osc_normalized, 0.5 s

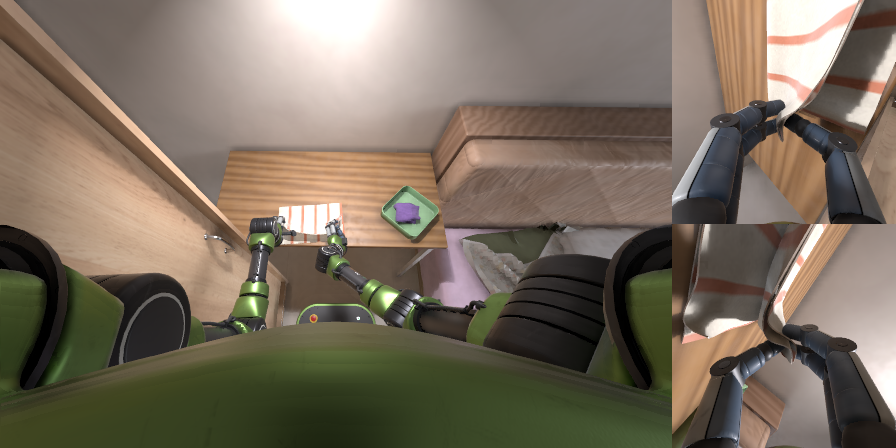R 504 3 854, 93 6 -35, 25 61 75, 0, tips 0 -6 141, 12 7 144, -12 6 144. L 503 235 863, 71 0 -71, -71 0 -71, 0, tips 0 5 141, 12 -7 144, -12 -7 144. Base. Head 0 66. Camera 92 1 1789, 41 0 -91, 0 -100 0

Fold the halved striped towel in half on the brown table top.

[-0.014, 0.016, -0.030, -0.298, -0.234, 0.226, 1.00, 0.000, 0.000, 0.000, 0.000, 0.000, 0.000, 0.000, 0.000, 0.000, -0.002, -0.017, -0.003, 0.000, 0.000, 0.000, 1.00, 0.000, 0.000, 0.000, 0.000, 0.000, 0.000, 0.000, 0.000, 0.000, 0.000, 0.000, 0.000, 0.000, 0.000]
